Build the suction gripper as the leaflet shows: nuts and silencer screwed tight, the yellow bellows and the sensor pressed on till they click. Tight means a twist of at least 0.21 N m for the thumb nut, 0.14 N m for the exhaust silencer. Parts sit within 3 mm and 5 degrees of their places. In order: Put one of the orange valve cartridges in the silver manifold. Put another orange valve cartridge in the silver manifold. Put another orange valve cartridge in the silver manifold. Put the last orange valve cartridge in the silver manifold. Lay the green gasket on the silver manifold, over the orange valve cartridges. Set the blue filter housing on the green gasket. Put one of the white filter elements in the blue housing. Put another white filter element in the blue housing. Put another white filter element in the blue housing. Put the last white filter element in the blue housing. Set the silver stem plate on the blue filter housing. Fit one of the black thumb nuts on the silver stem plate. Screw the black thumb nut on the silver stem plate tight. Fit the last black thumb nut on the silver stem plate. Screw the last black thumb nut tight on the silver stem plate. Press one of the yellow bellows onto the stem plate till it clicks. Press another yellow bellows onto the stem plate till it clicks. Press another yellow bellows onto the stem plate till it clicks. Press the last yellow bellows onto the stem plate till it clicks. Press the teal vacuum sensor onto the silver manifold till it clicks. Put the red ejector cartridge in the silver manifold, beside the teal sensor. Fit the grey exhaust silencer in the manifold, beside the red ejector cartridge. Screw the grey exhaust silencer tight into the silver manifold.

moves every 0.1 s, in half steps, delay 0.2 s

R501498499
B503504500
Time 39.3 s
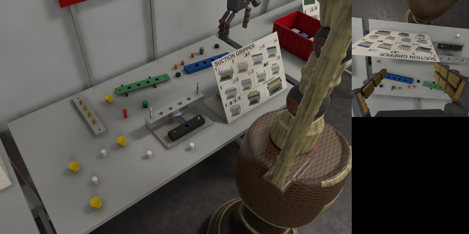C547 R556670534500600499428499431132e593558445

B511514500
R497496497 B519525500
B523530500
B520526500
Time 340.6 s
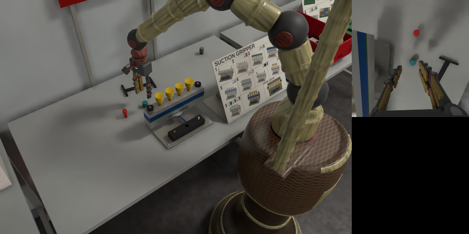C547 R456734512501600499427501568052e531600476

R500516503
hold
hold
hold
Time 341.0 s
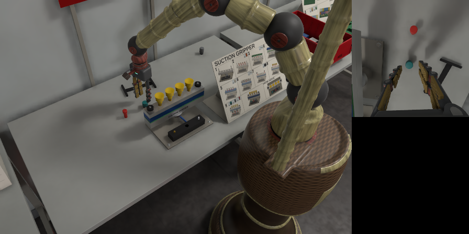C547 R455740513500600500426500567052e529604477

R503498500500500500486
R504500498
R507506498
R508520497
R508532497
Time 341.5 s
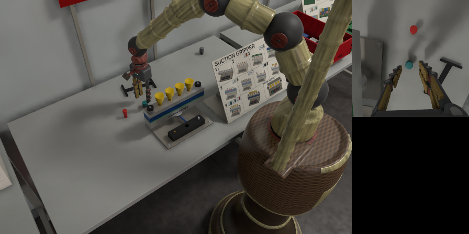C547 R455740513500600500426500567049e529604477

R506536497
R504530498
R503518500
R503506500
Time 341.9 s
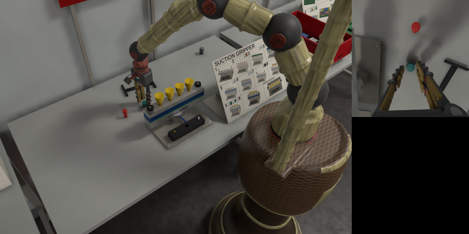C547 R456747513500600500426500567038e527608478

R503498500
hold
hold
R503496500500500500478
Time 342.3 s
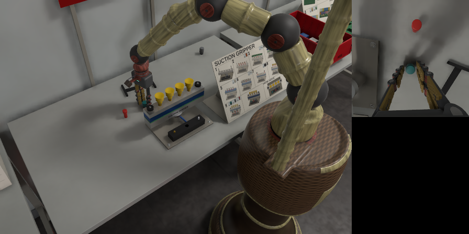C547 R456749513500600500426500567038e527609479

hold
hold
hold
hold
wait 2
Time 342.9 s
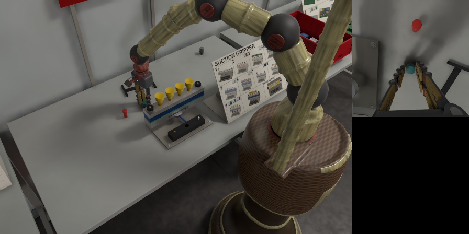C547 R456749513500600500426500567027e526609479

hold
R503494500
R503492500
R503478497500498500500
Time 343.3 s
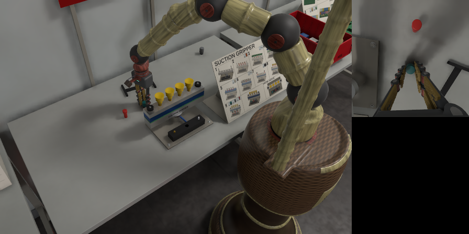C547 R456749513500600500426500567026e527609479

R504456496
R508432485500490500500
R514418467500480500500
R516414447500470500500
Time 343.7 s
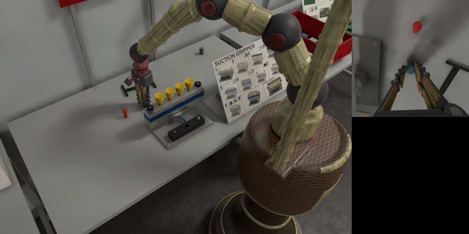C547 R456744512500600500425500566026e529603477

R510416436500466500500
R504420430499464499500
R498422431500464497500
R495422428499466499500
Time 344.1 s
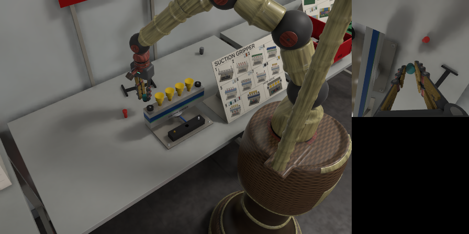C547 R458727501499600501413498549026e536591468

R493424427499466499500
R492428423499464499500
R492436420499462499500
R496452415499460499500
